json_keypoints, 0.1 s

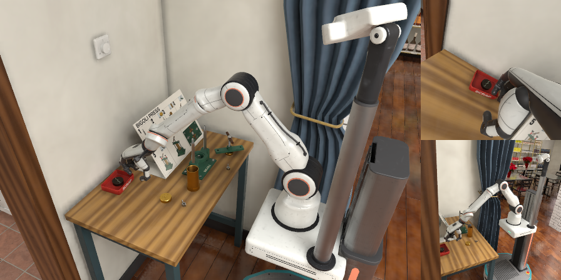R 762 16 926, 1 1 -100, 99 -13 1, 32, tips 23 30 160, 22 104 161, 9 62 105, -14 57 94, -31 56 83. Base. Camera -30 911 1889, 36 -75 -55, -90 -43 0
{"arm": {"points": [760.3, 14.7, 1046.3, 736.2, 19.3, 926.0, 787.5, 12.7, 926.6], "thumb": [22.8, 29.8, 159.8], "index": [22.3, 103.7, 160.6], "middle": [8.9, 62.1, 105.4], "ring": [-14.1, 56.8, 93.6], "little": [-30.7, 56.4, 83.3]}, "base": [0.0, 0.0, 0.000]}

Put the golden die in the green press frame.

{"arm": {"points": [749.3, 13.4, 1045.3, 724.3, 17.1, 925.2, 775.7, 14.3, 925.5], "thumb": [22.8, 29.9, 159.8], "index": [22.1, 103.0, 161.0], "middle": [8.9, 62.2, 105.2], "ring": [-14.2, 57.3, 93.4], "little": [-30.5, 55.4, 84.5]}}
